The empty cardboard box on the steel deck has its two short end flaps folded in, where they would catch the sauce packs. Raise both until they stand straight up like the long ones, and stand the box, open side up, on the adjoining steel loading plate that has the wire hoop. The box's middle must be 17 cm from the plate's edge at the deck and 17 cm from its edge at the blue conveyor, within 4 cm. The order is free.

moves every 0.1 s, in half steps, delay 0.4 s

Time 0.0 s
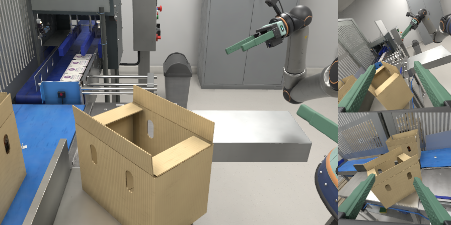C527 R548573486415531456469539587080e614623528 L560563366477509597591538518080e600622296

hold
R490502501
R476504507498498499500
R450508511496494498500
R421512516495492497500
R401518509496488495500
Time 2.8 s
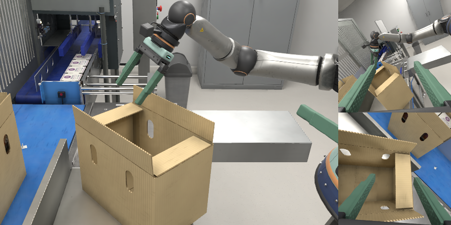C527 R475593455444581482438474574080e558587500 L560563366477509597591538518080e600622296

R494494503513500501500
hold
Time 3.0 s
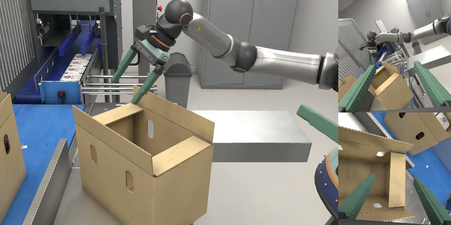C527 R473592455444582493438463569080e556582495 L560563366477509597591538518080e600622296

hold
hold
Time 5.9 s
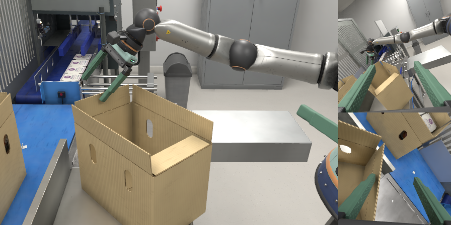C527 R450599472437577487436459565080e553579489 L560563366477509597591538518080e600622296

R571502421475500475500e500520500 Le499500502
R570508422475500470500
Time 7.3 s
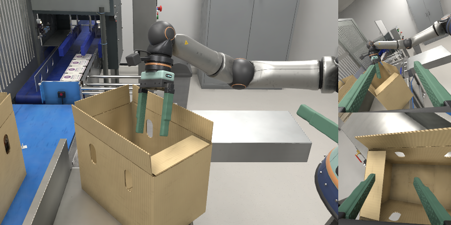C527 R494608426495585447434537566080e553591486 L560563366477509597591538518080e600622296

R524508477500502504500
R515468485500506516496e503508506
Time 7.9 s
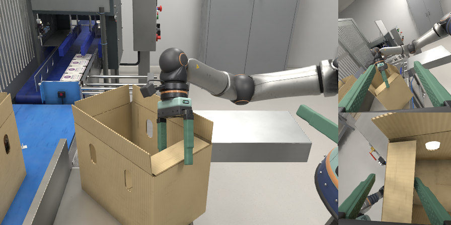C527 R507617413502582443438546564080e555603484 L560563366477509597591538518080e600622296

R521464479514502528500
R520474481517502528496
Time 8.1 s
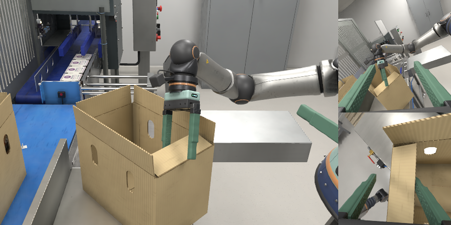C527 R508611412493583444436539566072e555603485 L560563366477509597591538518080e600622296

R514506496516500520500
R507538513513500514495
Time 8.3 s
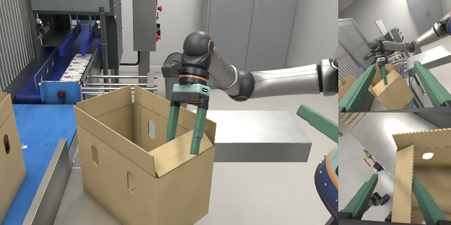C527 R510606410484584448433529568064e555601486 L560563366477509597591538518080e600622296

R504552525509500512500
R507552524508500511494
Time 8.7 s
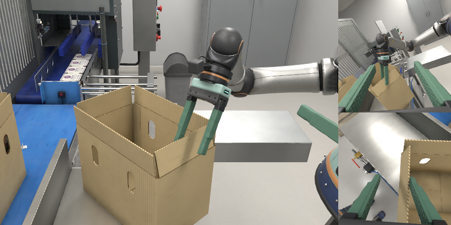C527 R513605408468585458430509571054e554597485 L560563366477509597591538518080e600622296

R513534521
R511522513
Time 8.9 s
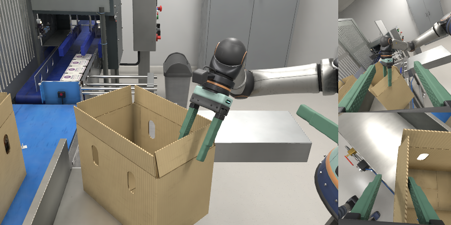C527 R514610411464585461430503571049e555600488 L560563366477509597591538518080e600622296

R506510506
hold
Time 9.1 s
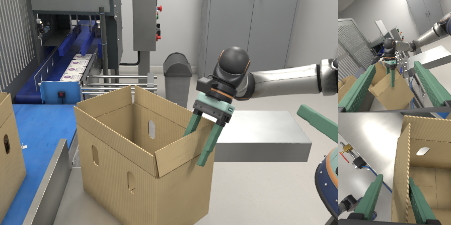C527 R515615413462585463430500572044e557603491 L560563366477509597591538518080e600622296

R499500502
R499500502500500500460
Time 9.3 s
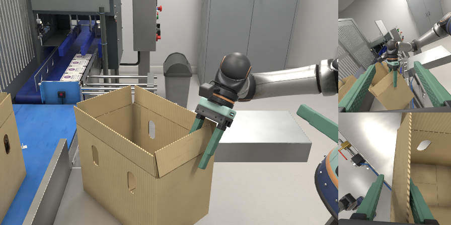C527 R516619416462585463430500572043e559606494 L560563366477509597591538518080e600622296

R500500500500500500460
R500500500500500500460
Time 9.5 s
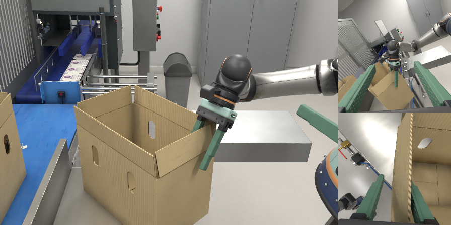C527 R517620416462585463430500572043e560607495 L560563366477509597591538518080e600622296

R500500500500500500466
hold
hold
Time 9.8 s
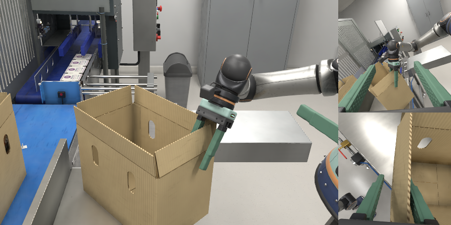C527 R517620416462585463430500572043e560607496 L560563366477509597591538518080e600622296

hold
hold
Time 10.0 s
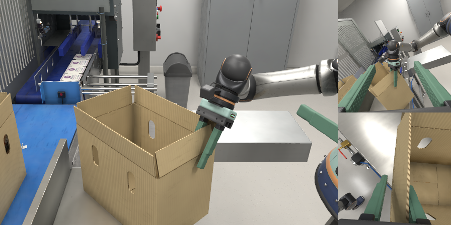C527 R517620416462585463430500572025e560607496 L560563366477509597591538518080e600622296

hold
hold
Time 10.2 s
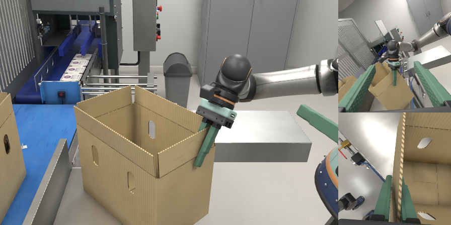C527 R517620416462585463430500572007e560607496 L560563366477509597591538518080e600622296

R500492500
R500482500
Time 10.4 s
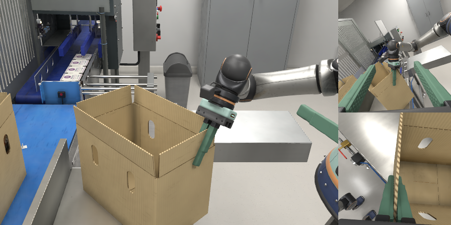C527 R517620416462585463430500571003e560607496 L560563366477509597591538518080e600622296

R500464500502500501500
R498452499503500504500
R497454501503500506500
R500464500
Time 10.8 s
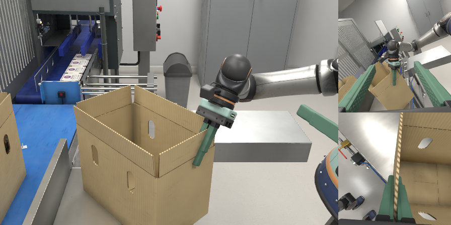C527 R517619416462585463430500571002e560607496 L560563366477509597591538518080e600622296

R499480502
hold
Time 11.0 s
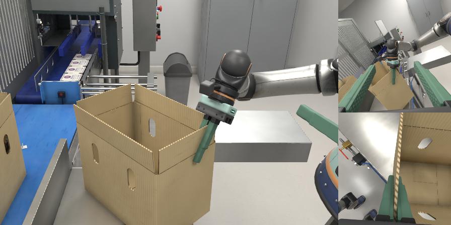C527 R517616416463585463430501572003e559605495 L560563366477509597591538518080e600622296

hold
hold
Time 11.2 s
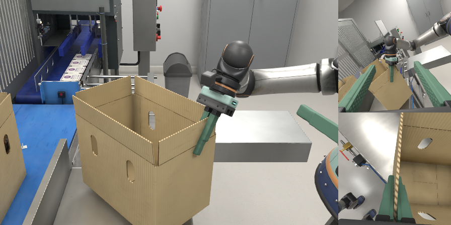C527 R517611416462585463430499572003e558602494 L560563366477509597591538518080e600622296

R491500504501504503500
R476500510501512503500
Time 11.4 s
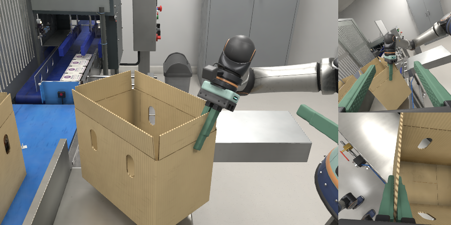C527 R517608416461585463430499572003e557600493 L560563366477509597591538518080e600622296

R453500520502522501500
R434498528502530501500
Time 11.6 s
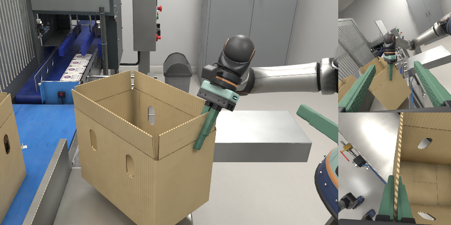C527 R517608416461585463430499571003e557600493 L560563366477509597591538518080e600622296

R420500538503534504500
R416500545503536504500
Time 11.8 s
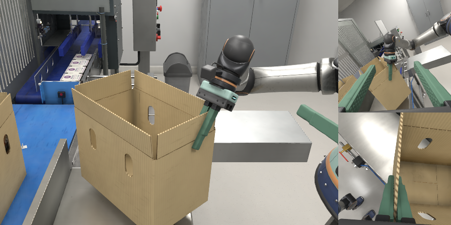C527 R515609417460584464432499573003e557600493 L560563366477509597591538518080e600622296

R413502557501536503500
R413502566501536503500
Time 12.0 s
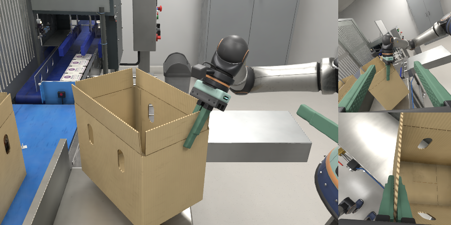C527 R509609419457585468439499579003e557599493 L560563366477509597591538518080e600622296

R417506575501534503500
R421506582503532504500
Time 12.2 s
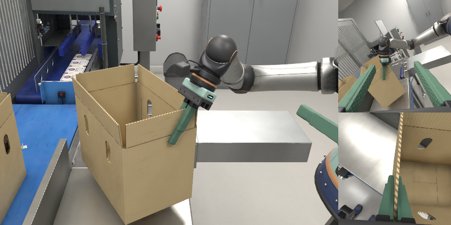C527 R501609423453585475450498586003e556598492 L560563366477509597591538518080e600622296

R431506588504528502500
R439508594504524502500
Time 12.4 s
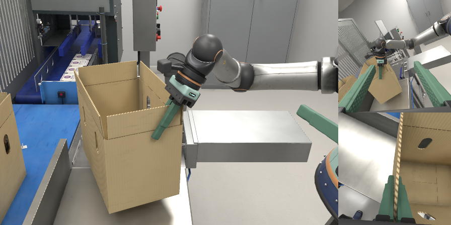C527 R491609430450585481462499593003e556596491 L560563366477509597591538518080e600622296

R448510599502520501500e506498515
R456512604502516501500
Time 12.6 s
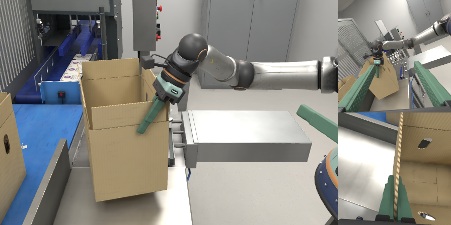C527 R482610438448585487474499597003e555595491 L560563366477509597591538518080e600622296

R471514603502512501500
R480514599504508502500
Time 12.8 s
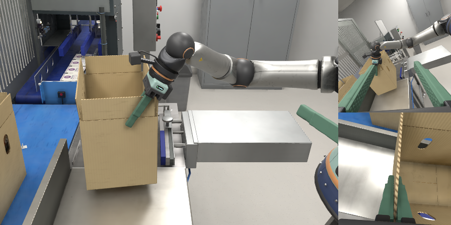C527 R475611447447585492484499599003e555594492 L560563366477509597591538518080e600622296

R488514587
R495512571
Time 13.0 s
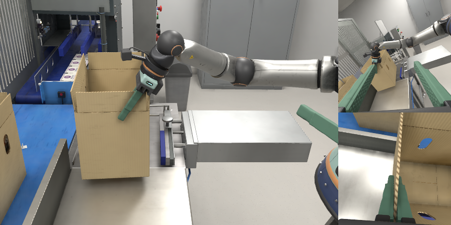C527 R469612458447585496491499600003e556593494 L560563366477509597591538518080e600622296

R499508547
R501504528503502499500
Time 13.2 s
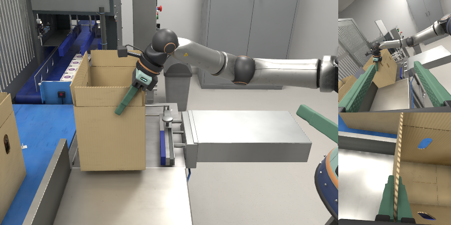C527 R466614469446584498494499600003e557593497 L560563366477509597591538518080e600622296

R500500512
hold
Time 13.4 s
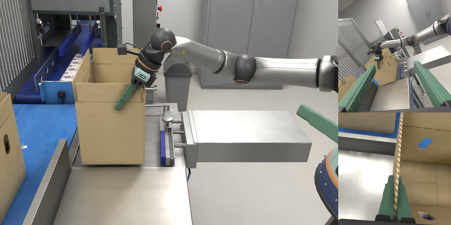C527 R465615478446584498495499600003e559593500 L560563366477509597591538518080e600622296

hold
hold
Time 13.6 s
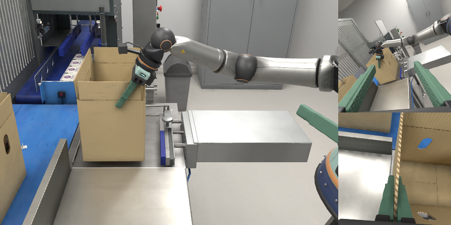C527 R465616482446584498495499600003e560594503 L560563366477509597591538518080e600622296

R500506496
R502514492
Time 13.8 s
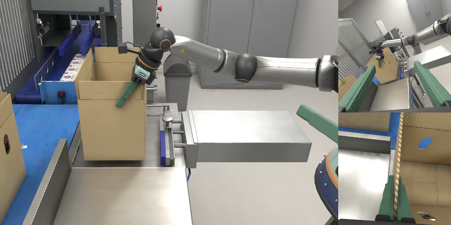C527 R465616483447585499496499600003e560594503 L560563366477509597591538518080e600622296

R503520495502498501500
R503520499
R503518499
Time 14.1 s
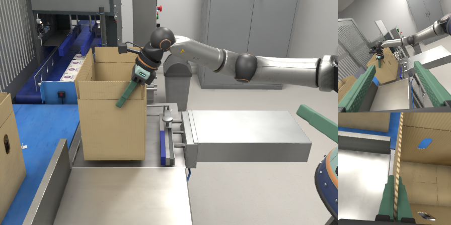C527 R465616483446584499496499600003e560594503 L560563366477509597591538518080e600622296

R500512500500500500519
R500506500
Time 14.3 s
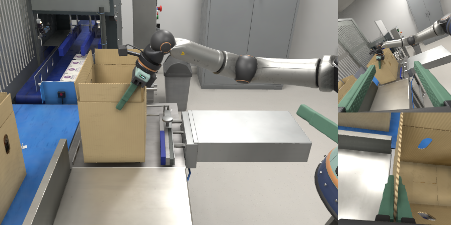C527 R465618482446584499496499600003e561594503 L560563366477509597591538518080e600622296

hold
hold
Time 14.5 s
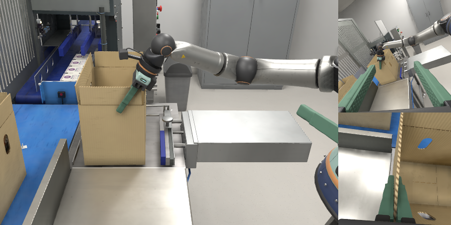C527 R466621482446584498495499600003e561596504 L560563366477509597591538518080e600622296

hold
hold
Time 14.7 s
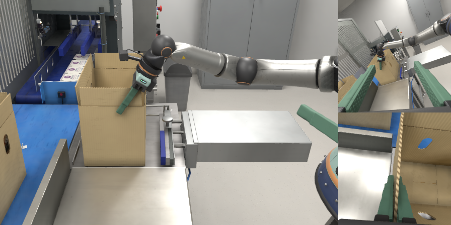C527 R466621482446584498495499600009e561596504 L560563366477509597591538518080e600622296

R509484500500500500510
R518462501500500500530
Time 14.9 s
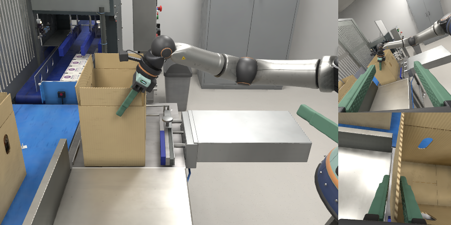C527 R466622482446584498495499600022e561596504 L560563366477509597591538518080e600622296

R531430501
R543410501500502500533
R548398504
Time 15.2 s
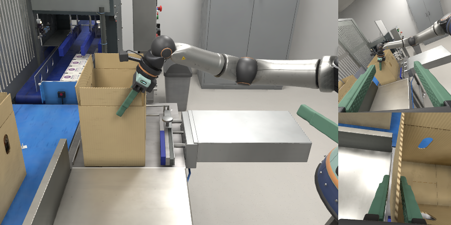C527 R466622482446584498495499600022e561597504 L560563366477509597591538518080e600622296

R549396502500500500527
R547400501
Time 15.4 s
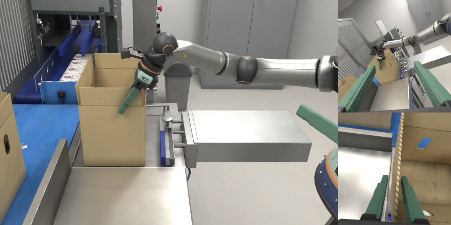C527 R467618482446584498495499600031e562595505 L560563366477509597591538518080e600622296

R544408499499500497513
R534430501
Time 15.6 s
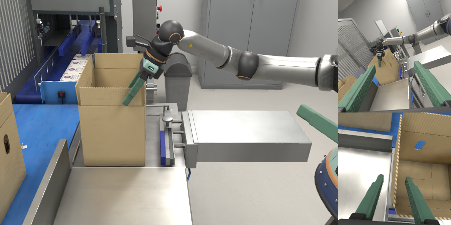C527 R472609482446584499495499600049e563592507 L560563366477509597591538518080e600622296

R521456500
R509480500500500500500
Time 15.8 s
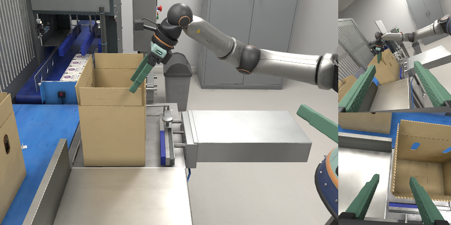C527 R478597483446584499495499600067e563588509 L560563366477509597591538518080e600622296

hold
R500500500
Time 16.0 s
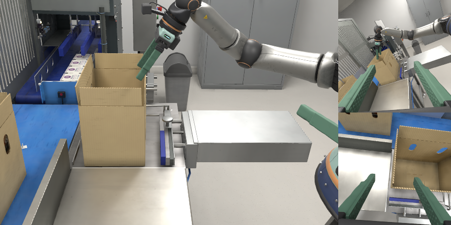C527 R483587483446584498495499600080e563583509 L560563366477509597591538518080e600622296

hold
hold
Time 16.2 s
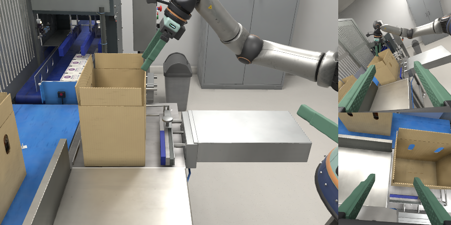C527 R485582483447585498495499600080e563580509 L560563366477509597591538518080e600622296

hold
hold
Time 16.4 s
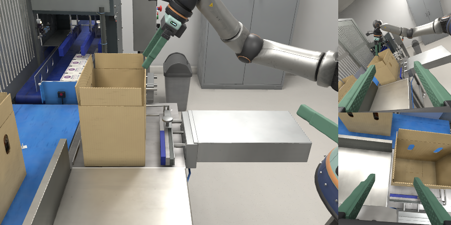C527 R486581483447585498495499600080e563580509 L560563366477509597591538518080e600622296

hold
hold
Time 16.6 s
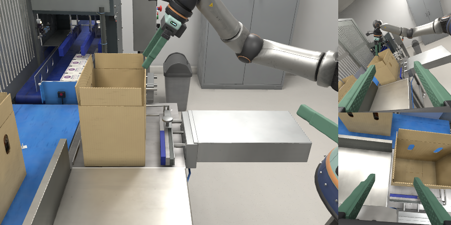C527 R486581483447585498495499600080e563580509 L560563366477509597591538518080e600622296

hold
hold
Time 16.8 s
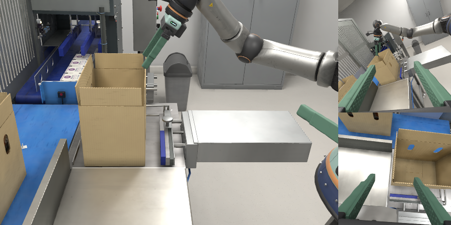C527 R486581483447585498495499600080e563580509 L560563366477509597591538518080e600622296

hold
hold
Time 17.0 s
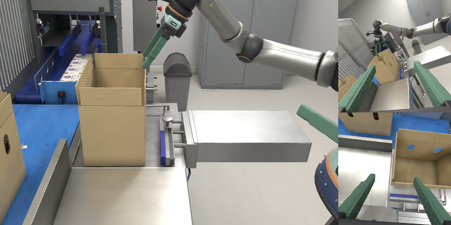C527 R486581483447585498495499600080e563580509 L560563366477509597591538518080e600622296

done
